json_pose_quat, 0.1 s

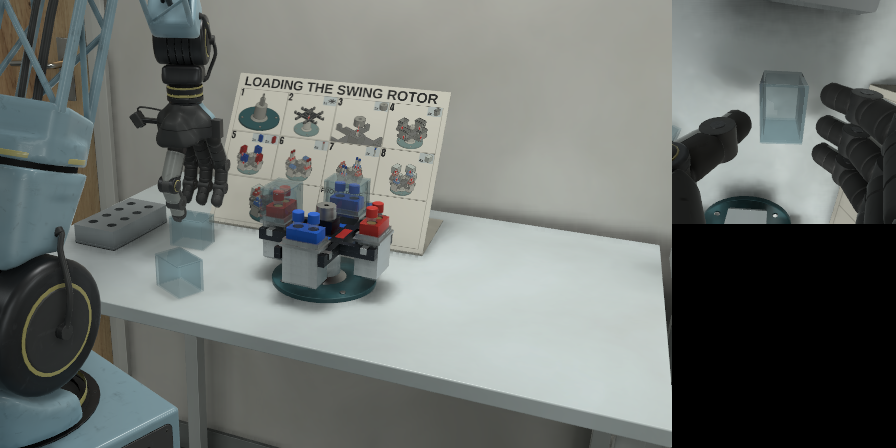R 541 334 82, 3 2 -100, 91 41 3, 57, tips 0 -41 176, 30 39 178, 0 39 178, -30 39 178. Base. Camera -213 -663 514, 70 61 -36, 67 -74 3
{"arm": {"position": [0.541, 0.334, 0.082], "rotation": [0.007, 0.545, 0.838, 0.014], "gripper": 0.057, "thumb": [0.000, -0.041, 0.176], "index": [0.030, 0.039, 0.178], "middle": [0.000, 0.039, 0.178], "ring": [-0.030, 0.039, 0.178]}, "base": [0.000, 0.000, 0.000]}

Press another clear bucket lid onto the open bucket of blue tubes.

{"arm": {"position": [0.541, 0.334, 0.076], "gripper": 0.058, "thumb": [0.000, -0.042, 0.176], "middle": [0.000, 0.040, 0.178], "ring": [-0.030, 0.040, 0.178]}}
